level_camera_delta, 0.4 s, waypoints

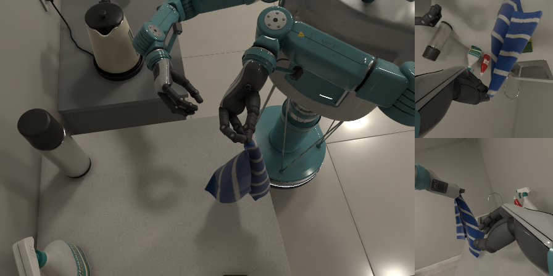R -13 653 405, 80 35 -48, -37 -34 -86, 22, tips 15 28 124, 21 65 125, 4 65 125. L 83 494 237, 9 -15 -98, 79 -59 16, 0, tips 13 -47 124, 22 -51 126, 3 -51 125. Camera 1749, 2 90 43, 100 -3 0

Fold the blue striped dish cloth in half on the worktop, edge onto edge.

R500500500500500500499t500500500i500500500m500500500 L500500500t508463478i495529483m502514491
